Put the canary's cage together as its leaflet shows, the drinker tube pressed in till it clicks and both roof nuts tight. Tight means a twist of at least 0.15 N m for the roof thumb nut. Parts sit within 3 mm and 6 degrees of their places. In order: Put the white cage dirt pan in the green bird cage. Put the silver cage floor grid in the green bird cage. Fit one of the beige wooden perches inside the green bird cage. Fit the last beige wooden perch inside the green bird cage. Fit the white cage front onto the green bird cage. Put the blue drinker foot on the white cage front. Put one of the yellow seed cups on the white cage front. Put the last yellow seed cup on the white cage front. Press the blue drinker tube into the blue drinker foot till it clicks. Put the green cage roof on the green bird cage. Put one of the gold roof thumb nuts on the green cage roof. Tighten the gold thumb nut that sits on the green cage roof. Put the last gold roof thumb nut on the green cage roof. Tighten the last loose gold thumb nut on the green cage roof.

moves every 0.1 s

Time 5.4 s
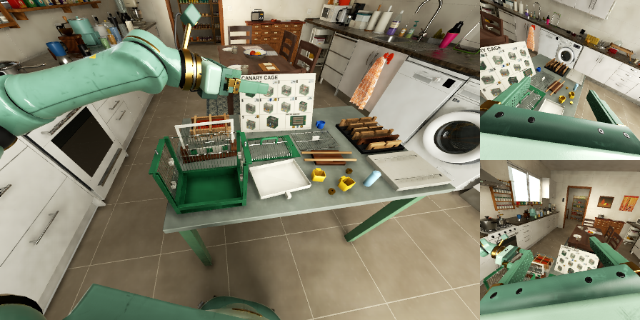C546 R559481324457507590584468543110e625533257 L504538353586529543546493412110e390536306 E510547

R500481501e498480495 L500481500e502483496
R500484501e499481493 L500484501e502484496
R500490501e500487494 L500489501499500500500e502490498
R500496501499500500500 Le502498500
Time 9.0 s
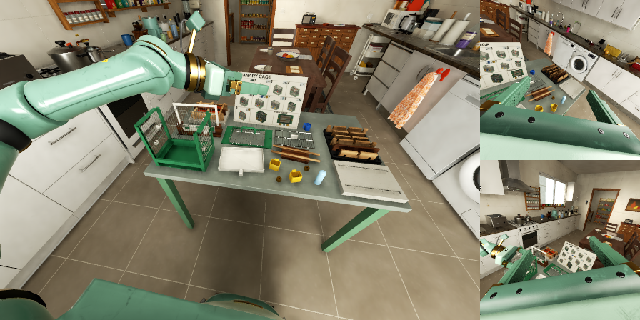C546 R560484328457508590584468543110e625534258 L505540357585530542546493412110e391539308 E510547

hold
hold
hold
hold
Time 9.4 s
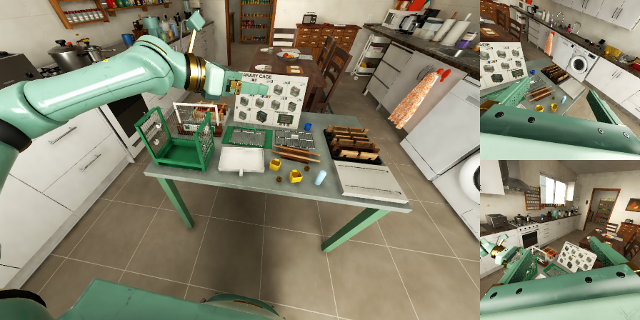C546 R560484328457508590584468543110e626534257 L505540357586530542546492412110e392539308 E510547

hold
hold
L503511507500497501495
L507524516499493502485
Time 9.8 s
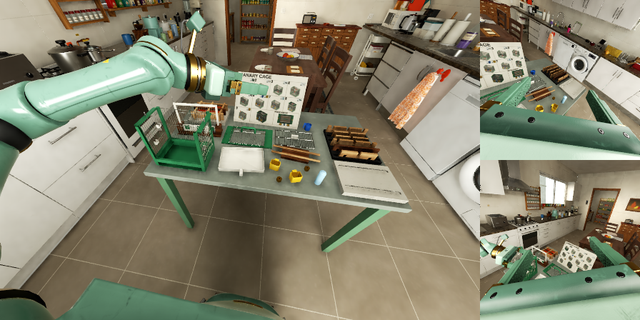C546 R560484328457508590584468543110e626534258 L505542358585530544548493412105e393540309 E510547

L510539525498488503500
L510550529498484504491
L509559528497482505500
L506563524497481505493
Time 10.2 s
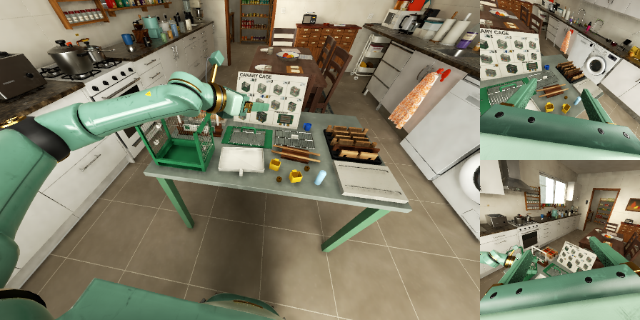C546 R560484328457508590584468543110e626534257 L509562369573537558564493424086e402551313 E510547

L503566518497480505500
L499568513496479505493
L496568507496478505500
L493568501496478505492
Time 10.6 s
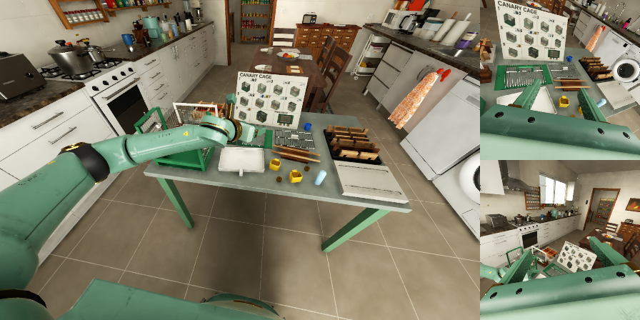C546 R560484328457508590584468543110e626534257 L509589375551545574584495446072e413568313 E510547

L490568495496479504500
L488567490495479504491
L485565483495480504500
L482561478496481504493
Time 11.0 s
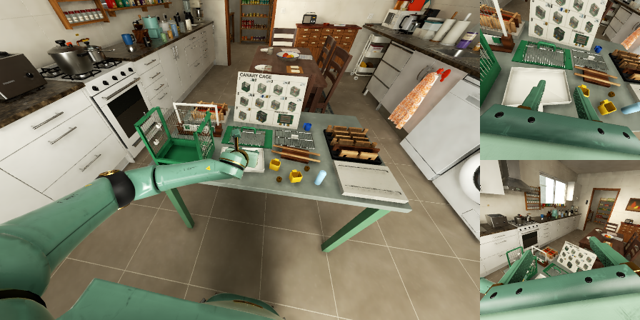C546 R560484328457508590584468543110e626534257 L506613372528551581595497469055e422584306 E510547

L481552475496484503500
L483542476496487502497
L487530481497491501500
L492520487498494501500
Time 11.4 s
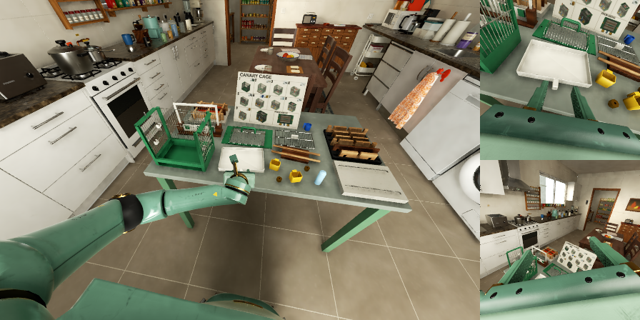C546 R560484328457508590584468543110e626534257 L498635362508557582600499491045e425595298 E510547

L495509493
hold
hold
L500500500
hold
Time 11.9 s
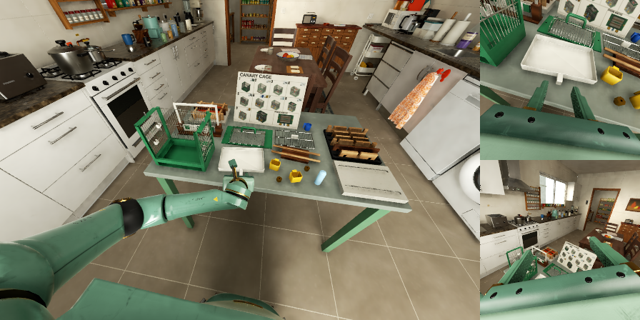C546 R560484328457508590584468543110e626534257 L497637360505557582600500493045e425596296 E510547

hold
L501508507500499500494
L502518515500499500487
L503524521
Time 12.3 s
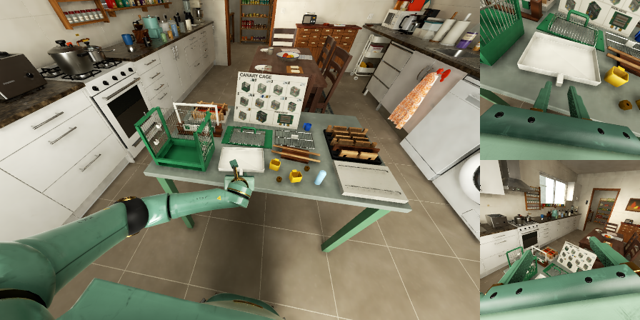C546 R560484328457508590584468543110e626534257 L497642364504558582600500494032e427596297 E510547

L502524522
L502519521
L501515519
L501511516
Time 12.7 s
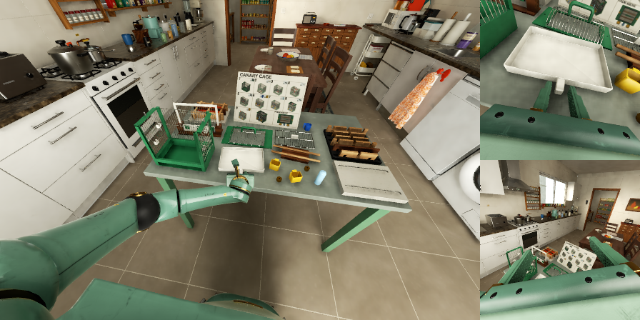C546 R560484328457508590584468543110e626534257 L498650373504557582600500495032e434594299 E510547

L500508512500500500500
L501504506
hold
hold
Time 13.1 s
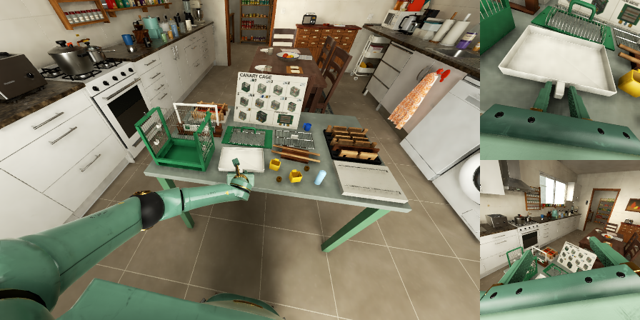C546 R560484328457508590584468543110e626534258 L498652375504557582600501495032e436594300 E510547

L500501502500500500468
hold
L499501501
hold
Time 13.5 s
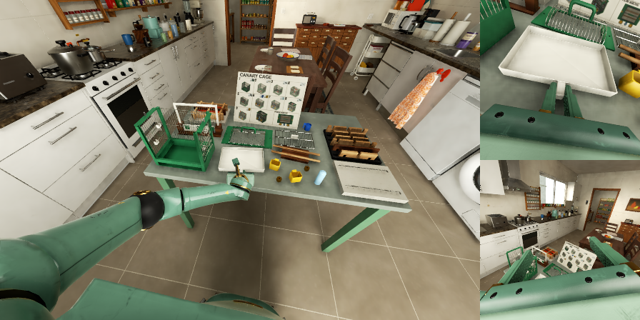C546 R560484328457508590584468543110e626534257 L498652375504557582600501495015e436594300 E510547

hold
hold
L500500500
L500493500
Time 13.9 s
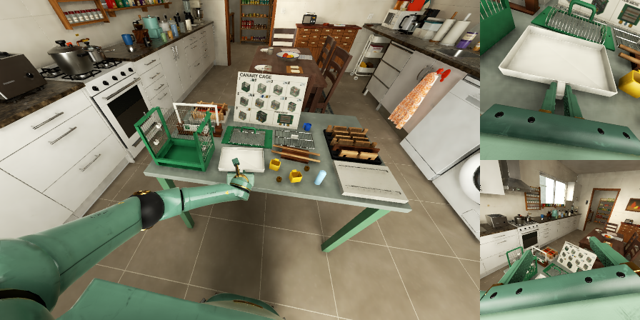C546 R560484328457508590584468543110e626534257 L498652375504557582600501495015e436594300 E510547

L500485500
L500478500
L500477500
L500481500
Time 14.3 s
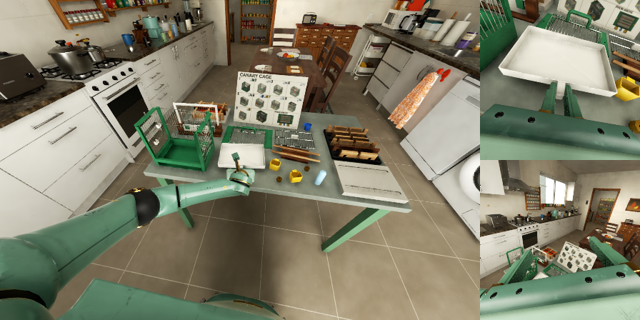C546 R560484328457508590584468543110e626534257 L498643376504558582600501495015e434592301 E510547

L500486500
L499492500
hold
L500499499
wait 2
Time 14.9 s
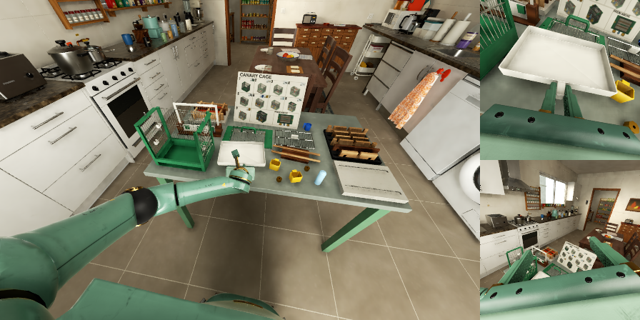C546 R560484328457508590584468543110e626534257 L498641375504558582600501495015e432592301 E510547

hold
L498495489
L496490476
L493485461
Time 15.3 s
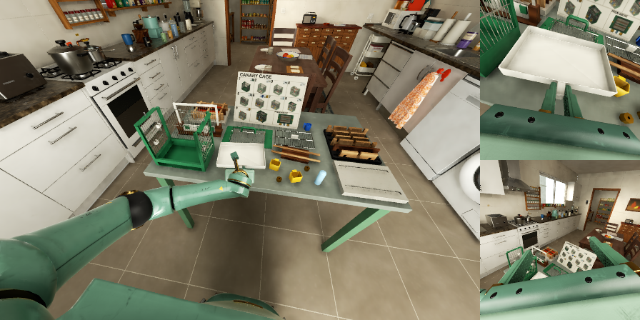C546 R560484328457508590584468543110e626534257 L497638369504558582600501495015e429593300 E510547

L491482452
L491482445501501500500
L491485441
L492491439501501500500
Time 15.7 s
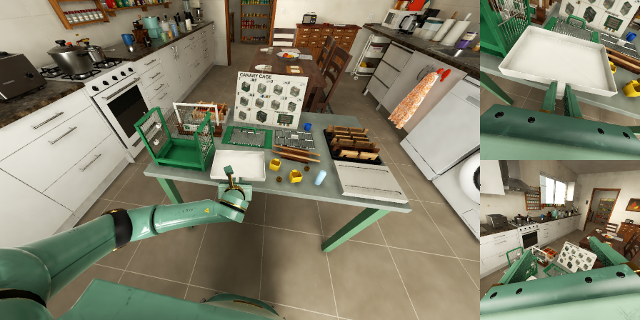C546 R560484328457508590584468544110e626534257 L493631346506557582600500493015e420599290 E510547

L491498440501502500500e485514472
L481506447500503500500
L468512457500503500500
L454513472
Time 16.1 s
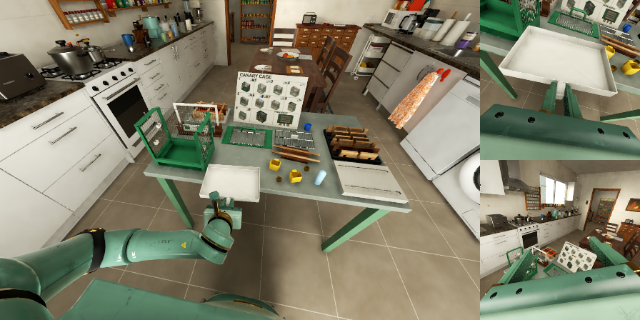C546 R560484328457508590584468543110e626534257 L484634325509557581599500489015e409603280 E510547

L444511485501502500500
L439509495
L437508500500501501500
L437506504500501501500e451454493
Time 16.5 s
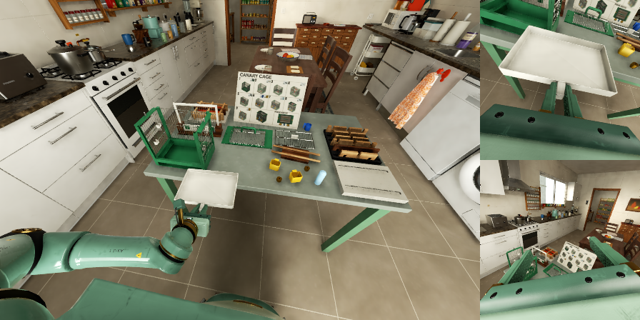C546 R560484328457508590584468543110e626534257 L459638324511557581599500487015e386590275 E510547

L438505506e457452492
L438506508501501500500e464453489
L438508508
L440509510
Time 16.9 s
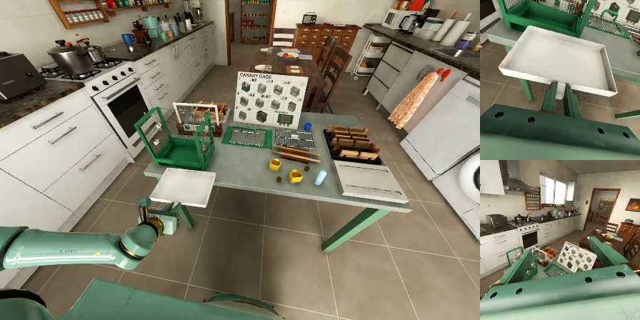C546 R560484328457508590584468543110e626534257 L433641327512557581599500485015e370570271 E510547

L444511512500501500500
L454514515500502500500
L465516515
L477514514501501501500
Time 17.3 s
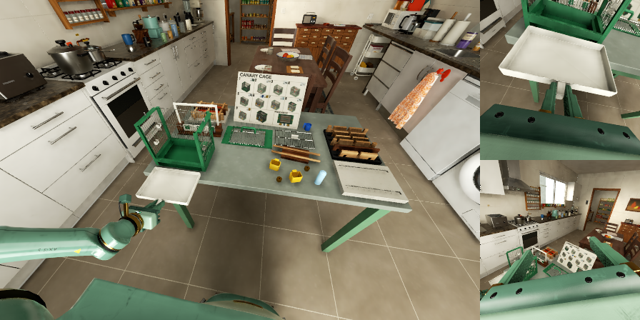C546 R560484328457508590584468543110e626534257 L416647333514557581599500483015e366561267 E510547

L487510510
L495505506
hold
L500500500
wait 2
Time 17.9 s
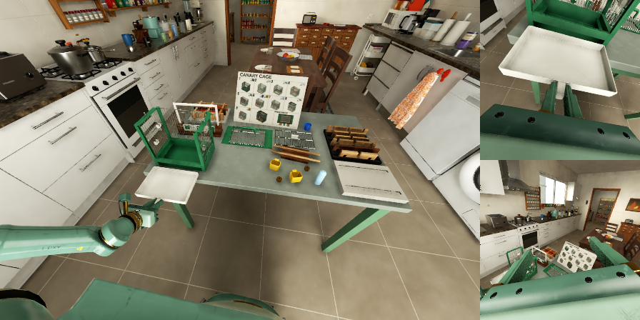C546 R560484328457508590584468543110e626534257 L413649335514557581598501482015e366562268 E510547

hold
hold
hold
L501498499500500499500
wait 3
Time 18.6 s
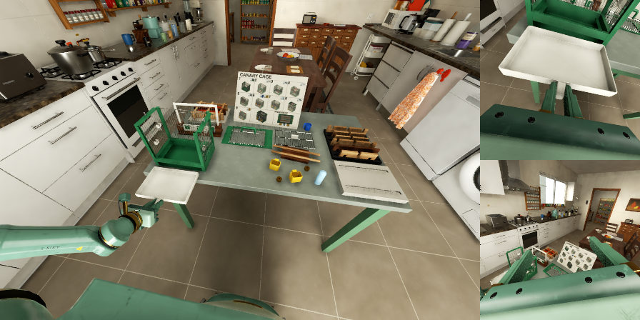C546 R560484328457508590584468543110e626534257 L414649335515557581598500482015e366562268 E510547

L501493502496499501500
L503486504491498502500
L505481505487497502500
L507479505486497502500
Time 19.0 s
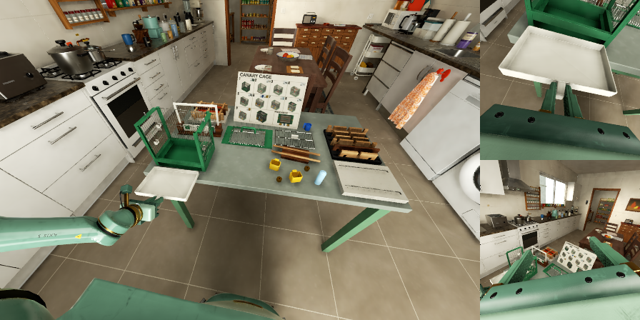C546 R560484328457508590584468543110e626534257 L415645337511566574599500485015e365558269 E510547

L507478505486497502500
L507479505487497502500
L505483503489498501500
L504488503492499501500
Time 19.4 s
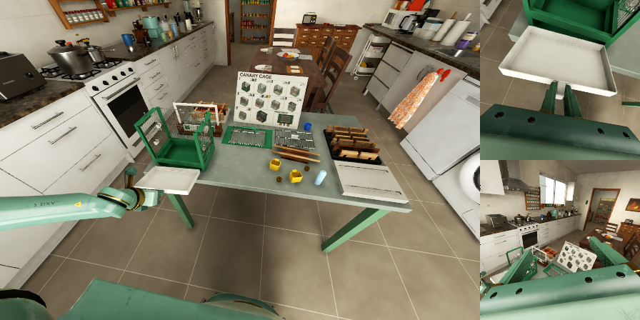C546 R560484328457508590584468543110e626534257 L417637338506580560599501489015e365553271 E510547

L503494505496499500500
L503498507
L501499508
L501499506
